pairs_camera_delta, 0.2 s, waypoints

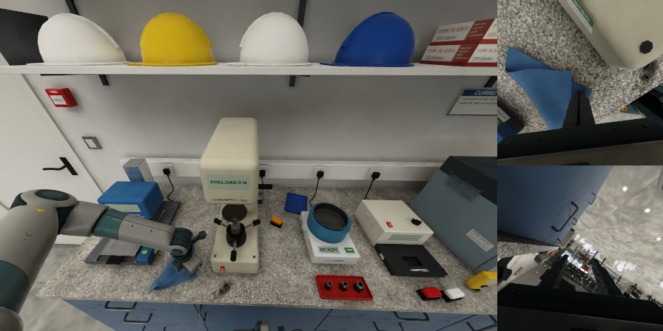R -82 643 580, -96 21 17, 11 88 -45, 60. L -250 460 711, -7 80 60, 83 38 -40, 3. Camera 1658, 0 -83 -56

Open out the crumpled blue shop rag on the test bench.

R: position x=+0 y=+0 z=+0 | L: position x=+0 y=-2 z=-1 rotation rx=+0.0 ry=+0.0 rz=+0.0 grip=+82
